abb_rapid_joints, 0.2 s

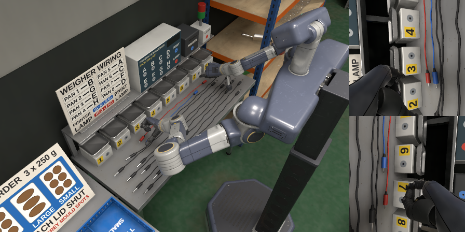R joints 62 76 -120 101 4 -48 36, 549 -308 87, 41 -58 -71, 82 58 0, 0, tips 33 78 94, 29 110 122, 5 40 64, -10 38 58, -22 38 54. L joints 55 78 -121 102 4 -54 42, 550 276 89, 41 58 -71, -82 57 0, 63, tips 17 4 125, 16 -106 123, 6 -42 73, -10 -39 64, -21 -38 58. Torso joints 589. Base. Camera -145 917 1236, 42 -53 -74, -79 -62 -1
T_ROB_R: MoveAbsJ [61.7,76.3,-119.6,100.6,3.6,-48.1,36.0], vmax, fine, tool0;
T_ROB_R: g_MoveTo 0.0;
T_ROB_R: Set_thumb [33.2,77.7,94.1];
T_ROB_R: Set_index [29.0,110.1,121.7];
T_ROB_R: Set_middle [5.3,40.1,63.8];
T_ROB_R: Set_ring [-10.2,37.6,58.4];
T_ROB_R: Set_little [-22.3,37.8,54.1];
T_ROB_L: MoveAbsJ [54.9,77.9,-121.2,101.5,4.0,-53.9,41.9], vmax, fine, tool0;
T_ROB_L: g_MoveTo 63.3;
T_ROB_L: Set_thumb [17.0,4.0,125.5];
T_ROB_L: Set_index [15.6,-106.4,123.5];
T_ROB_L: Set_middle [6.2,-42.3,72.8];
T_ROB_L: Set_ring [-10.1,-39.3,64.4];
T_ROB_L: Set_little [-21.5,-38.1,57.5];
Set_torso [589.2];
Set_base [0.0,0.0,0.0];

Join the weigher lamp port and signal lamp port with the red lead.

T_ROB_R: Set_thumb [33.4,78.1,94.1];
T_ROB_R: Set_middle [5.3,39.3,64.1];
T_ROB_R: Set_ring [-10.2,37.6,58.3];
T_ROB_R: Set_little [-21.9,37.1,54.4];
T_ROB_L: g_MoveTo 70.9;
T_ROB_L: Set_thumb [14.8,12.0,123.2];
T_ROB_L: Set_index [14.7,-106.1,123.7];
T_ROB_L: Set_middle [6.1,-43.1,74.1];
T_ROB_L: Set_ring [-10.2,-39.5,64.8];
T_ROB_L: Set_little [-20.5,-38.1,58.5];
Set_base [0.1,-0.1,0.0];
